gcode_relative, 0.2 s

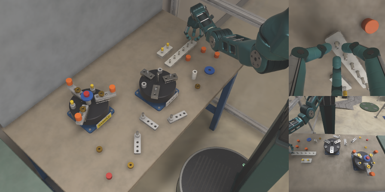R 484 -464 62, 0 0 -100, -26 97 0, 23, tips 0 -21 152, 17 10 153, -17 10 153. Camera 120 824 1221, 28 -53 -80, -88 -48 1

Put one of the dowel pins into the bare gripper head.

G91 G1 X0.8 Y0.4 Z-2.7 A0.0 B0.0 C0.0 S23.6
